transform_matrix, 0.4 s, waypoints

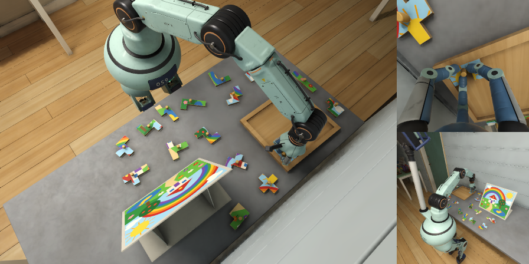R 620 148 33, 0 1 -100, -59 81 1, 18, tips 0 -17 146, 15 8 146, -15 8 146. Base. Camera 681 -294 932, -34 25 -91, 63 78 -2
matrix: -0.811 -0.585 -0.001 0.620 -0.585 0.811 0.006 0.148 -0.003 0.006 -1.000 0.033; gripper: 0.018; thumb: 0.000 -0.017 0.146; index: 0.015 0.008 0.146; middle: -0.015 0.008 0.146
base: 0.000 0.000 0.000

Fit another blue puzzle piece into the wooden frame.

matrix: -0.813 -0.582 -0.002 0.625 -0.582 0.813 0.000 0.134 0.002 0.001 -1.000 0.074; gripper: 0.025; thumb: 0.000 -0.021 0.146; index: 0.018 0.010 0.146; middle: -0.018 0.010 0.146
base: 0.000 -0.001 0.000
